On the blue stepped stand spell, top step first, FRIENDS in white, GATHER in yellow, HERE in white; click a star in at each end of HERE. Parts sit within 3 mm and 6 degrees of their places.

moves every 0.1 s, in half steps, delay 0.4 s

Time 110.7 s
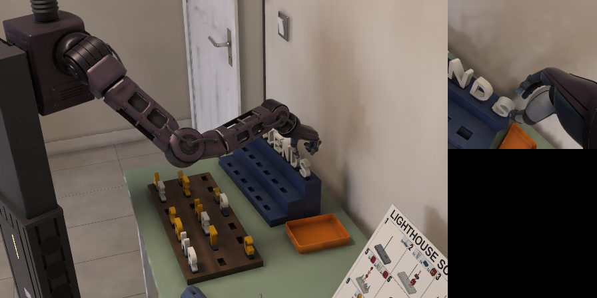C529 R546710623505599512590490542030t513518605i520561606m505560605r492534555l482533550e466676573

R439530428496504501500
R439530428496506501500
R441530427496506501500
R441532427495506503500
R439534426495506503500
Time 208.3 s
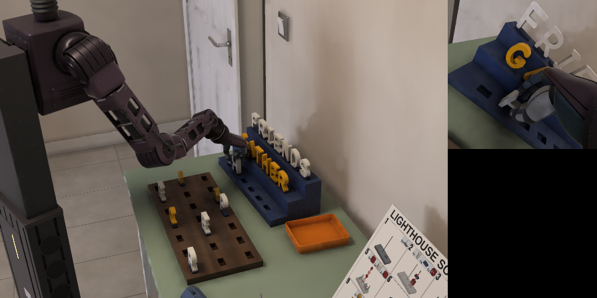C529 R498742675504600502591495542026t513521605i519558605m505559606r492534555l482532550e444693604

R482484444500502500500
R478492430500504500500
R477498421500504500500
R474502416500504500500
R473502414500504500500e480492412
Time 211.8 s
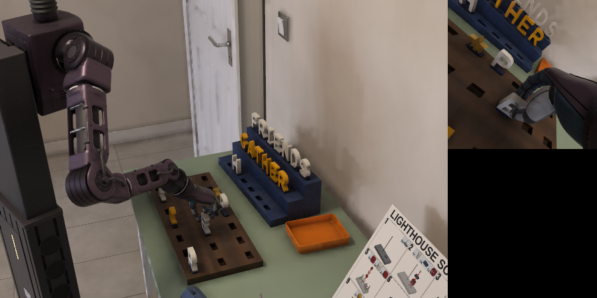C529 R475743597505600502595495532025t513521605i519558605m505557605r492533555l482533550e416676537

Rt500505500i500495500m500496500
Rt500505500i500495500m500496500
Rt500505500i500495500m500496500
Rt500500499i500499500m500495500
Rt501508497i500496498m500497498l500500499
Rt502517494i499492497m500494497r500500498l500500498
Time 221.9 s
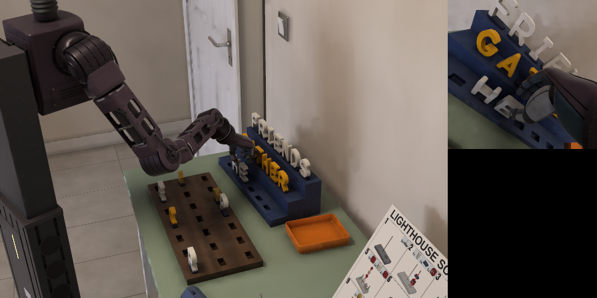C529 R503738662505600502592495538026t513520605i520559605m506558605r492534555l482533550e448692592

R468498414
R466498408500502500500
R464498407
R464500407500502500500
R467502406
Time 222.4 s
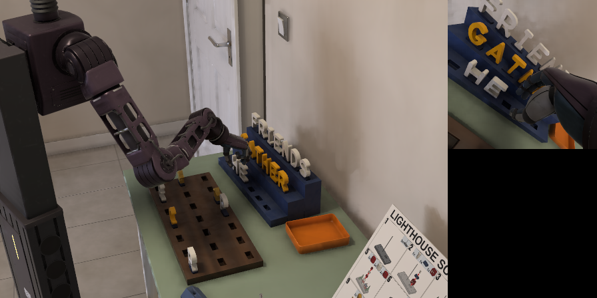C529 R498731647505600502593495537026t513520605i520559605m506559605r492534555l482533550e446691575

R469502406499502502500
R466502408497502501500
R466502409498504499500e465440426
R468502410
R468502410
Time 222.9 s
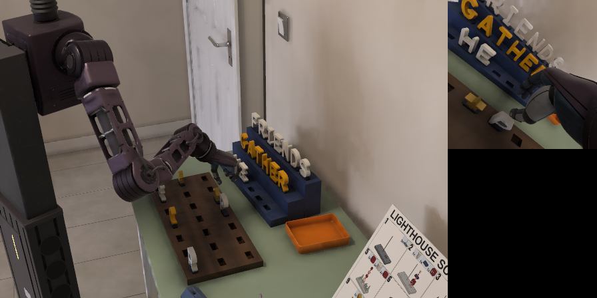C529 R489731622505600503593494536026t513520605i520559605m506559605r492534555l482533550e437683551

R468502410500502500500
R468502410
R468500408498504499500
R468500408
R468500414e429458480
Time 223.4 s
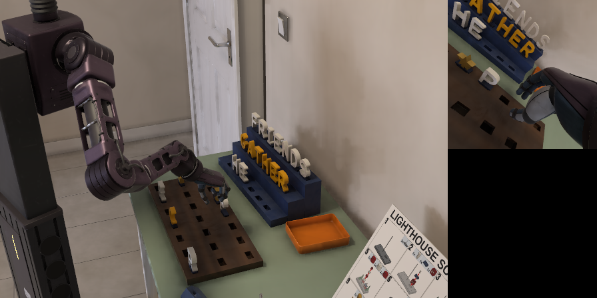C529 R480731598505600502594495534026t513520605i520559605m506558605r492534555l482533550e427667532

R468504421e399490500
R472510430e394516517
R478518443500502500500e422520520
R486528458
R494538473
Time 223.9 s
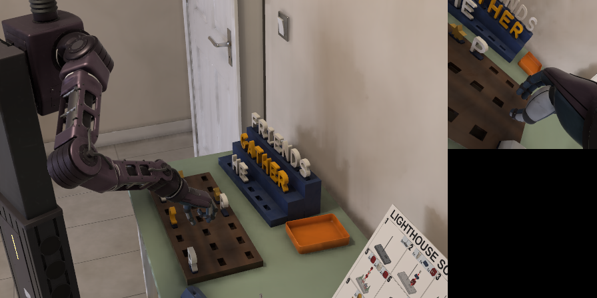C529 R472731574505600502594495532026t513520605i520559605m506558605r492534555l482533550e411652522

R497540489
R499534497
R499524502
R501516503
hold
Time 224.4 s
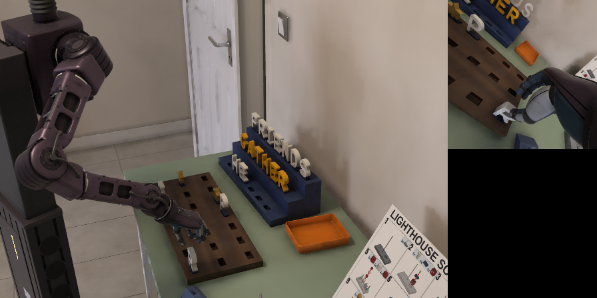C529 R467737560505600502595495531026t513520605i520559605m506559605r492534555l482533550e396655525

R501502503
hold
hold
hold
hold
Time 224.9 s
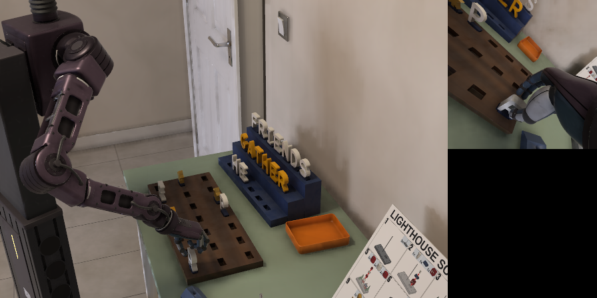C529 R467743559505600502595495531026t513520605i520559605m506559605r492534555l482533550e396659527

R501498503
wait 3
Rt500506500i500495500m500495500
hold
Rt500506500i500495500m500495500
Rt500506500i500495500m500494500
Rt500505500i500495500m500495500
Rt500505500i500495500m500494500
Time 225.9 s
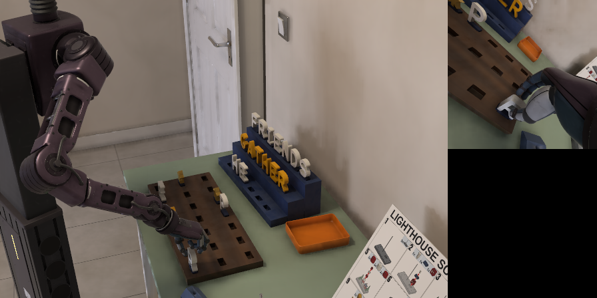C529 R467743559505600502595495531022t513522605i520557605m506556605r492534555l482533550e396659527

Rt500503499i500499499m500498499
Rt501511496i499496498m499496497r500500499l500500499
Rt502520492i499493497m499493496r500500497l500500498
Rt502524490i498489496m499489495
Rl500500498
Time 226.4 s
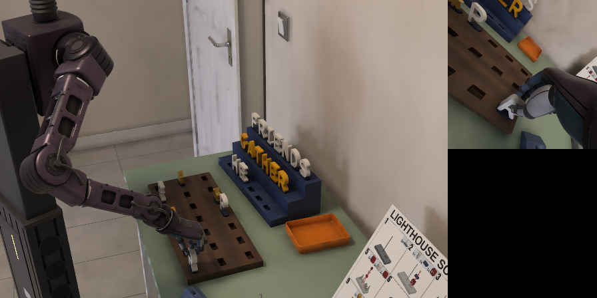C529 R467743559505600502595495531011t513527606i520551606m506550606r492534555l482533550e396659527

Rr500500498l501500498
Rm499489495r500500498
Rr500500498l500500498
hold
R501498504r500500498l500500498
R501494504
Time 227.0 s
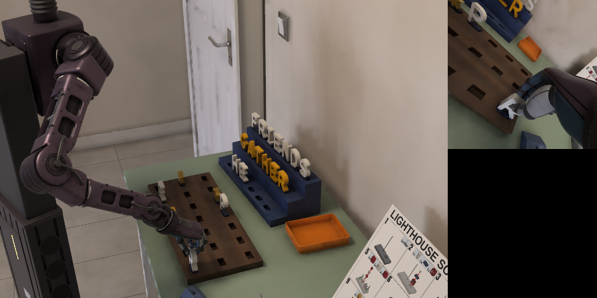C529 R467743559505600502595495531008t513529604i519551605m505550605r492534552l482533547e396659527

R499488502
R499480502r500501498l500501499
R499470502
R501460503e484484497
R501448503e464494508
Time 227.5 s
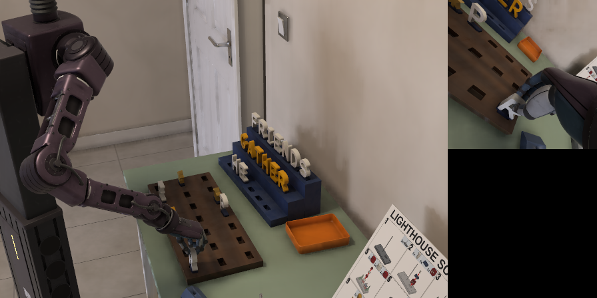C529 R467742559505600502595495531008t513529604i519551605m505550605r492534550l482533545e396659527

R501436503e451504516
R500436506t501522491r499501499l500501499e459504516
R502444513
R509456524e491510510
R518470537e499532516
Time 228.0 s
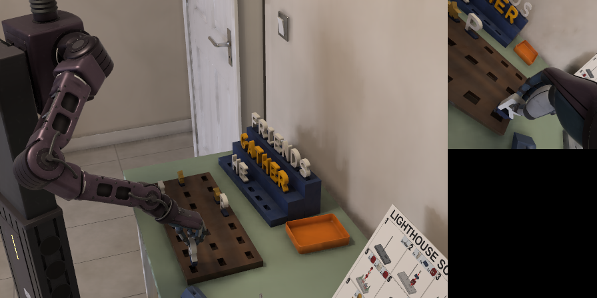C529 R467733559505600502595495531008t513529604i519551605m505550605r492535548l482534544e392656526

R525480552500498500500
R531490567
R536498579
R535498587500498500500
R537498589
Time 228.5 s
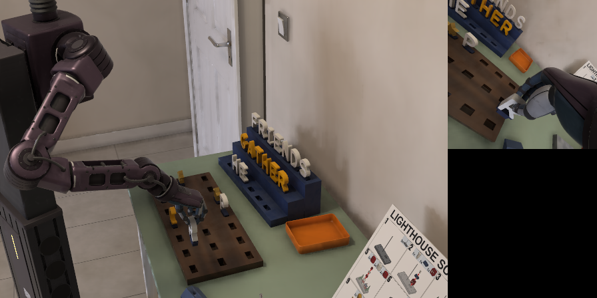C529 R468721562505600502595495531008t512529604i519550605m505550605r491535547l482535543e386659530

R539498590
R540500586500498500500
R539498588
R539498590500498500500
R541500590
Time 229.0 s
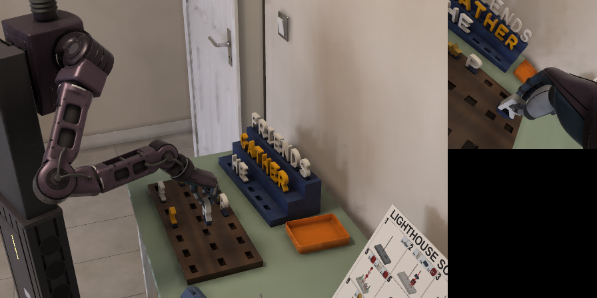C529 R478719583505600502594495533008t512529604i519550605m505550605r491535547l482535543e398675538

R541502590500496500500
R539502590
R539500588
R539500588501498498500
R539498590
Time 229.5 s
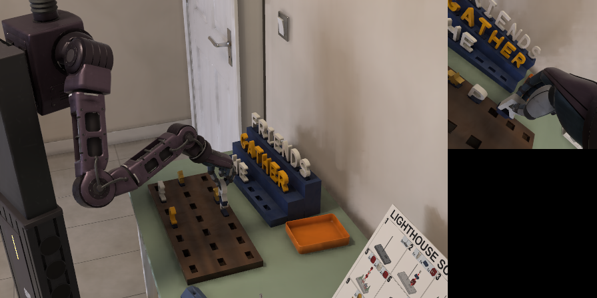C529 R488719605504600502594495534008t512529604i519550605m505550605r491535547l482535543e415689553

R537496587
R535496582500498500500
R530498572
R526504565
R522514557
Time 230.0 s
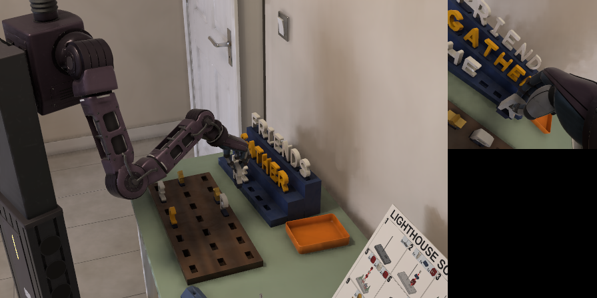C529 R498719626505600502593495536008t512529604i519550605m505550605r491535547l482535543e430695572

R517524545501498498500
R510538528
R504546514
R501548504
R499544502
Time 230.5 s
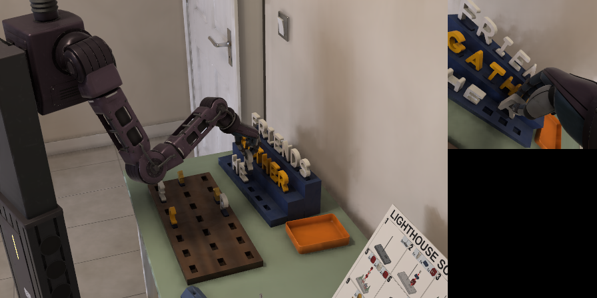C529 R507721647504600502593495537008t512529604i519550605m505550605r491535547l482535543e439695589

R498536499
R498528499
R498520499
R497512501
R497504501
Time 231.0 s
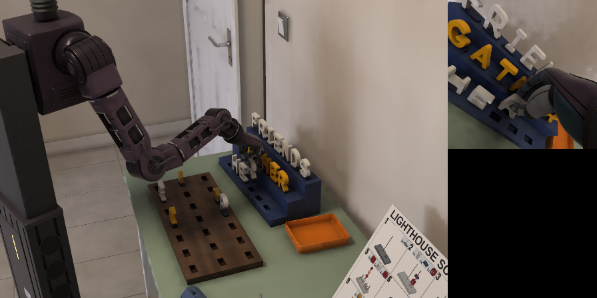C529 R509732650505600502592495538008t512529604i519550605m505550605r491535547l482535543e439696593

hold
hold
hold
R498500499
hold
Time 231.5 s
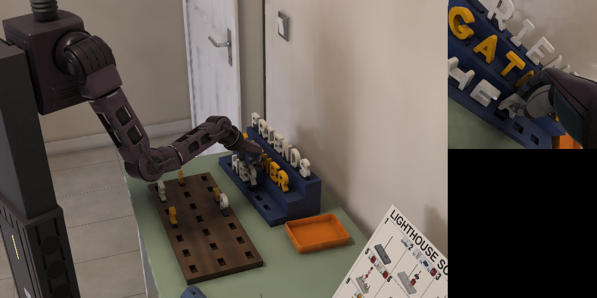C529 R509737650505600502592495538008t512529604i519550605m505550605r491535547l482535543e438696593

hold
R496498499
R494502498500498500500
R492506498
R494508500500498500500
R496506501
R497506501
R497506501
R497506501
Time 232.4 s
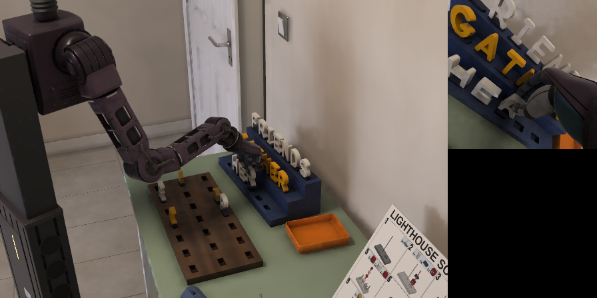C529 R508737650505600502592495539008t512529604i519550605m505550605r491535547l482535543e437696592

R497506501
R499508502
R499508502
R499508502
R497508501
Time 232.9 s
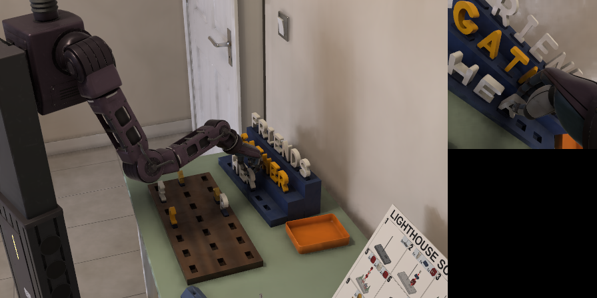C529 R508739650505600502592495539008t512529604i519550605m505550605r491535547l482535543e437696592

R497506501
hold
R497498501
hold
R500500500
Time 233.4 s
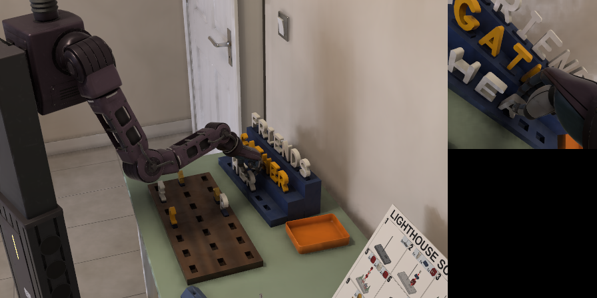C529 R508742650505600502592494539008t512530604i519550605m505550605r491535547l482535543e437697592

hold
hold
hold
Rt501513496i499493498m500493497
R497500501t500502500i500499500m500499500
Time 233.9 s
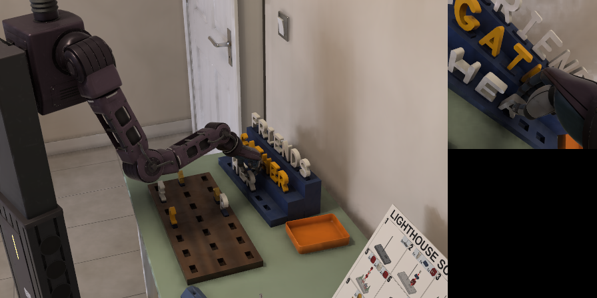C529 R508742650505600502592495539008t512530604i519550605m505550605r491535547l482535543e437697592

Rt500498500i500502500m500502500
Rt500497500i500504500m500504500
Rt500492500i500508500m500508500r500500501l500499501
Rt500492500i500508500m500508500r500498503
Rt501494500i500504500m500505500r500499505l500498504
Rt501498500m500501500r500499503
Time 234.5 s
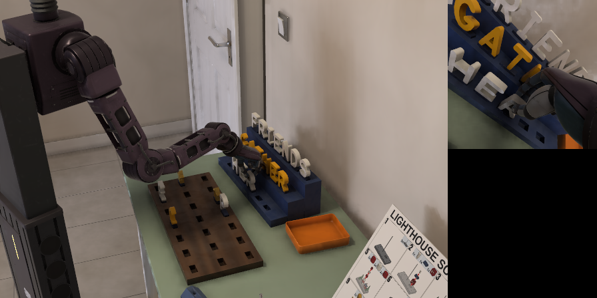C529 R508741650505600502592495539012t512527605i519552605m505552606r491535547l482535543e437697592

Ri501499500r500500502l501498503
Rr500500502l501500504
hold
hold
R498488499r500500502
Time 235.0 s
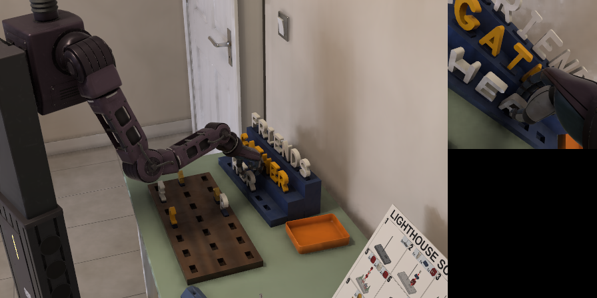C529 R508742650505600502592495539027t513520605i519559605m505559605r491534551l482533546e437697592

R497476501
R494464500
R490458499r500500501
R476462497
R461470496502500501500
R443482495503502503500
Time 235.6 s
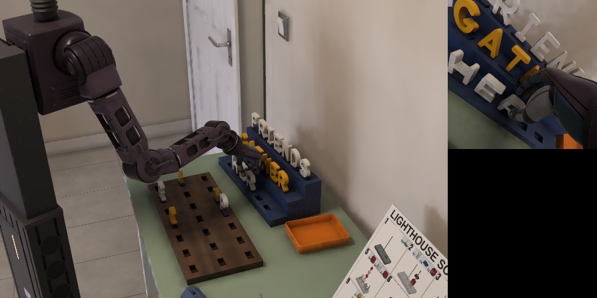C529 R508739650505600502592495539026t513520605i520558605m505558606r491534554l482533550e437697592

R429490492505502504500
R417498490506502502500e447508462
R411502489506504502500e449504450
R410500486508504502500
R408498486507504504500e441498454
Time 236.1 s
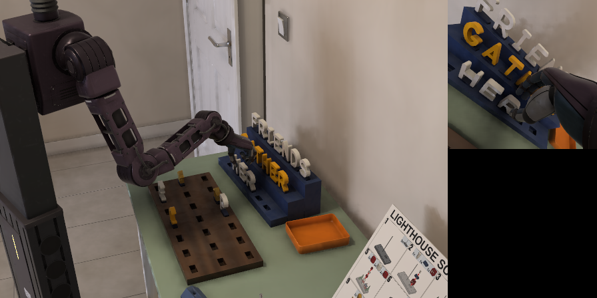C529 R500731649504600504592495539026t513520605i520558605m505558606r491534555l482533550e432698589

R405498489507502504500e446492453
R405500489507502504500
R406500491507504504500e441488460
R410500492506504502500e452486460
R417502491506502502500
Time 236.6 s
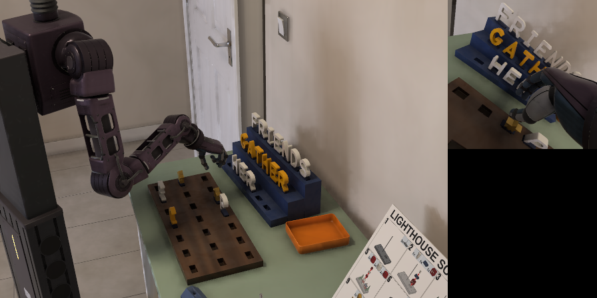C529 R477730646503599510593494535026t513520605i520558605m505558606r491534555l482533550e417699578

R423506490505502504500e455482465
R433512492503502503500e470482468
R444520493
R458530495502500501500
R469538499
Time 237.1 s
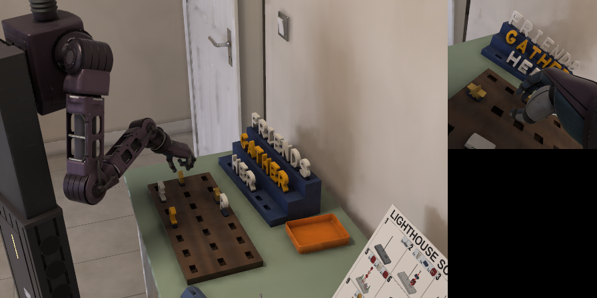C529 R454730643501599516594494533026t513520605i520558605m505558606r491534555l482533550e402695568

R485538501
R496536501
R502528501
R502520501
hold
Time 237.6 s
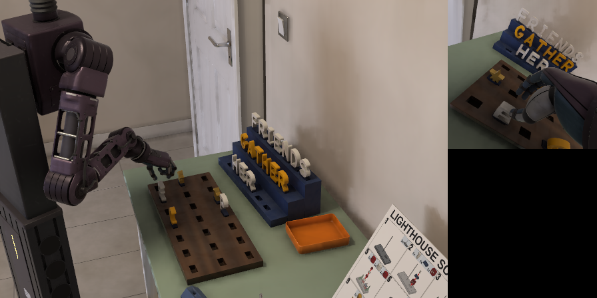C529 R440736641500598518595494531026t513520605i520558605m505558606r491534555l482533550e393692562

R499504502
hold
hold
hold
hold
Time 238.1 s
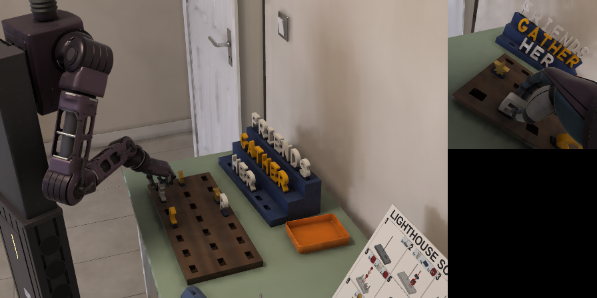C529 R440743640500598518595495532026t513520605i520558605m505558606r491534555l482533550e393692563

R501500504
hold
R501500504
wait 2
Rt500507500i500495500m500494500
hold
Ri500495500m500494500
Rt500506500i500495500m500494500
Rt500506500i500495500m500494500
Rt500506500i500495500m500494500
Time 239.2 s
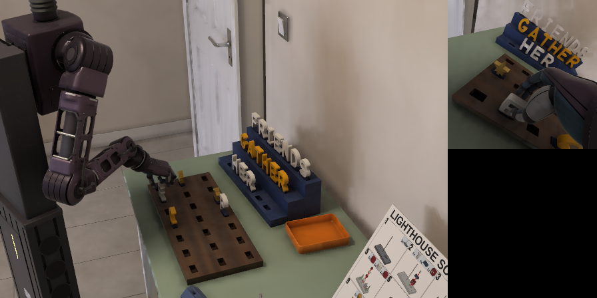C529 R440743641500598518595495532024t513521605i520557605m505558606r491534555l482533550e393692563

Rt500506498i499498499m500497498
Rt501515494i498495497m500494496r500500499l500500499
Rt502523490i498491496m500490494r500500497l500500498
Rt502525489i498489496m499489494
Rt502523490l501500498
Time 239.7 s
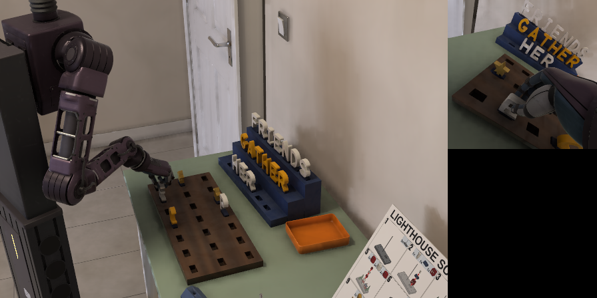C529 R440743641500598518595494532011t513527606i521551606m505550607r491534555l482533550e393692563

Rr500500498l501500498
R499496502r500500498
R499492502r500500498l500500498e508500496
R499482504
R501472504r500500498l500500498
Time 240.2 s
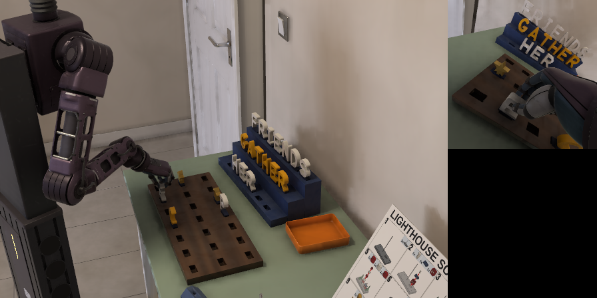C529 R440743641500598518595495532008t513530605i520551605m504550605r491534552l482533548e393692563

R501460503
R500450500
R499442502t501522491r500501498l500501499
R501440504
R511444504
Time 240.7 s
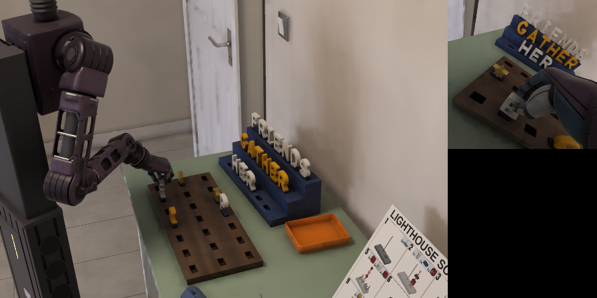C529 R440740641500598518595494532008t513530604i520551605m504550605r492534550l482533546e394692563

R523454501
R540468500500498500500r500501499l500501499
R555480499e534512513
R572488498
R583494497500498500500
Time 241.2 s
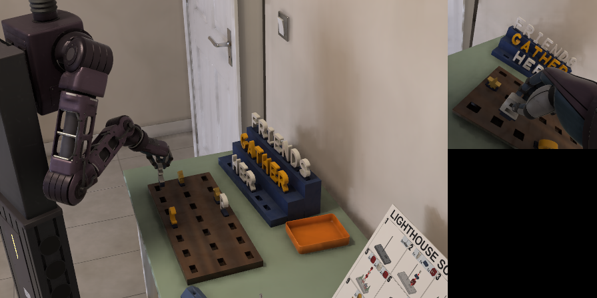C529 R441724641500598518595494532008t513530605i519551605m504550605r492535548l482534544e394692563

R594500496
R596502495500498500500
R598500495500498500500
R598498495500498500500e590488495
R598498495500498500500
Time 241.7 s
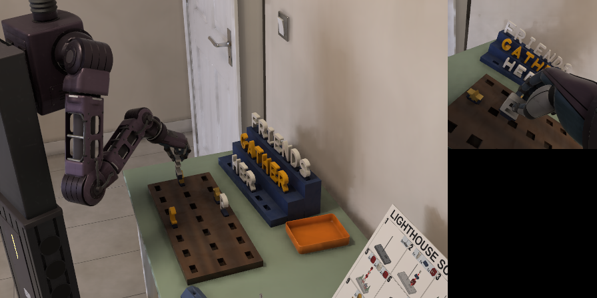C529 R456719640499598518594495533008t513530605i519551605m504550605r492535547l482535543e405695565

R596498495498498499500
R592498495501498498500
R590500495501498498500
R583502495
R575502496500498500500t500522491r500501500
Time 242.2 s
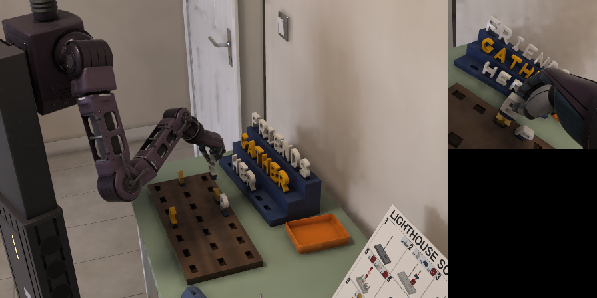C529 R482720638498598518594495535008t513530605i519551605m504550605r492535547l482535543e428693565

R564508497
R554516496501498498500
R536530499
R521540498
R509548499
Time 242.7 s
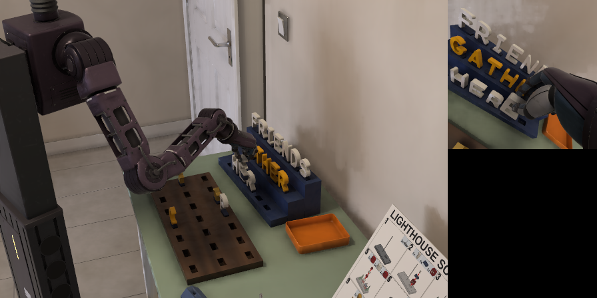C529 R503720637498598518593495537008t513530605i519551605m504550605r492535547l482535543e443689568

R500548500
R496542501
R496534501
R497526501
R497518501
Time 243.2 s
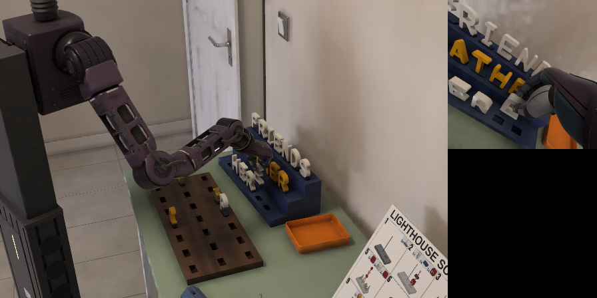C529 R514729636498598519592495538008t512529605i519550605m504550605r492536547l482535543e447688571

hold
R498502499
hold
hold
hold
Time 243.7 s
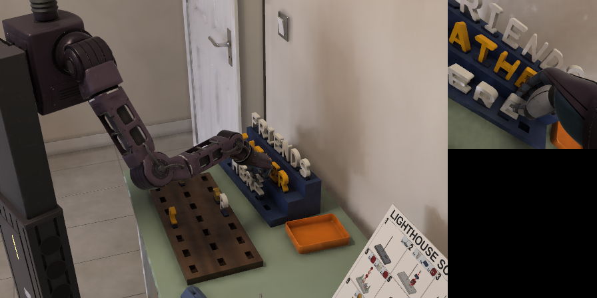C529 R514737636498598519592495538008t511529605i519550605m504550605r492536547l482535543e445690573

hold
hold
R498498499
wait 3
R499500504
R496500507
R495502509t503522491i499489496m501489496
R496504505
R499504504
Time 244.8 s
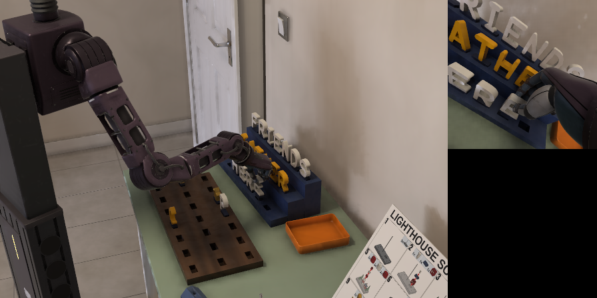C529 R514737635498598519592495538008t511529605i519550605m504550605r492536547l482535543e445690572

R499504502
R497506501
R499500502
Rm499488494
R499500502
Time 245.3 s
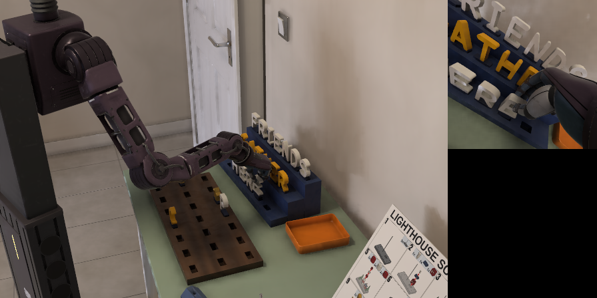C529 R514738637498598519593494538008t511529605i521550605m506551606r492536547l482535543e444690573

hold
hold
Rt504522491m498488494
hold
R497498501
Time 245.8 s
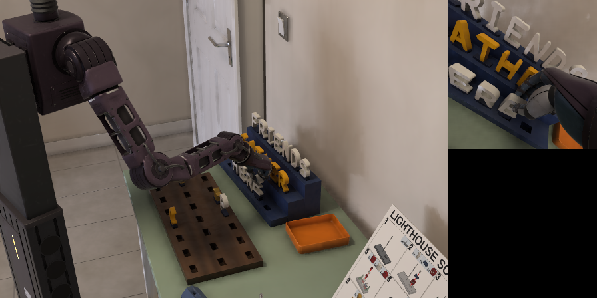C529 R514738637498598519592495538008t512529605i521550605m507550606r492536547l482535543e444690573

R497496501
R498494499498504499500
R499494496497508501500
R499496496497508501500
hold
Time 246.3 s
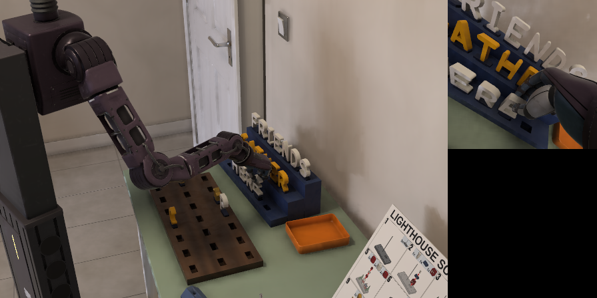C529 R513738637498598519592495538008t512529605i521550605m506550606r492536547l482535543e444690573

Rt504523490
hold
R499500502
R501500503
R501500504
